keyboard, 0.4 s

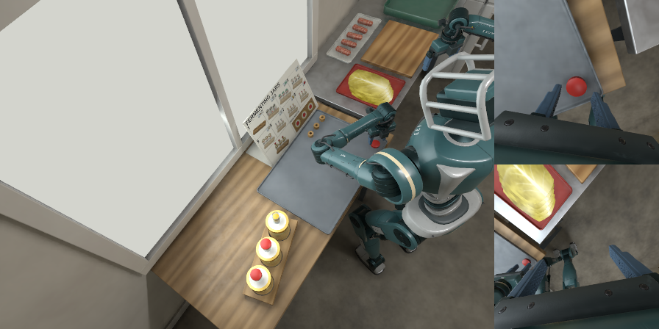R 617 1115 1030, 0 100 0, 94 0 34, 110. L 376 1352 826, 0 100 0, 97 0 26, 53. Base. Camera 1400, -14 87 48, 99 16 0

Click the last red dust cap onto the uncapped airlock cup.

L> d1 f21 s1
